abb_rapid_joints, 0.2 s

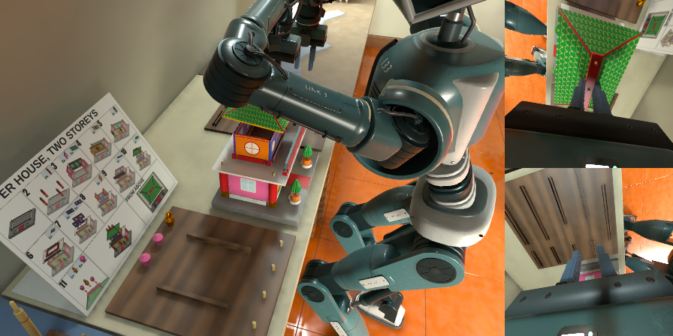R joints 113 49 -102 114 -74 89 -38, 403 -189 200, 0 0 -100, -98 -20 0, 30. L joints 120 33 -91 112 -67 98 1, 371 108 286, 8 8 -99, 97 20 9, 15. Torso joints 301. Base. Camera -12 853 749, 38 -66 -65, -87 -49 0
T_ROB_R: MoveAbsJ [112.9,48.8,-101.8,114.4,-74.2,89.2,-37.8], vmax, fine, tool0;
T_ROB_R: g_MoveTo 30.4;
T_ROB_L: MoveAbsJ [119.6,33.0,-91.1,112.0,-66.6,98.4,1.2], vmax, fine, tool0;
T_ROB_L: g_MoveTo 14.7;
Set_torso [301.2];
Set_base [0.0,0.0,0.0];

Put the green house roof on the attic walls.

T_ROB_L: MoveAbsJ [118.8,33.2,-91.5,112.8,-67.4,97.6,1.6], vmax, fine, tool0;
T_ROB_L: g_MoveTo 0.1;
Set_base [0.0,0.1,0.0];
